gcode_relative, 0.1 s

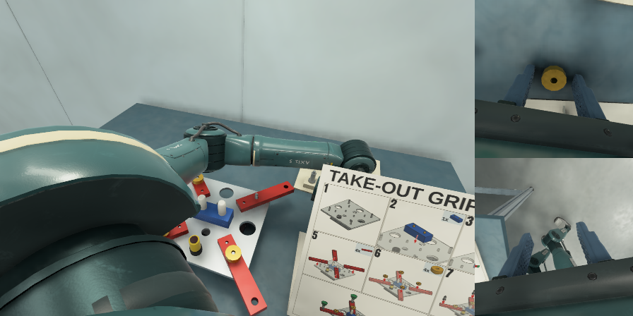R 309 -421 167, 0 0 -100, -68 -73 0, 60. L 488 184 17, 0 0 -100, 36 -93 0, 52. Base. Head 50 40. Camera 84 65 523, 49 59 -64, 76 -64 0

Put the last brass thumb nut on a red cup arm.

T2 G91 G1 X0.0 Y0.0 Z0.0 A-0.1 B-0.2 C0.0 S12.3
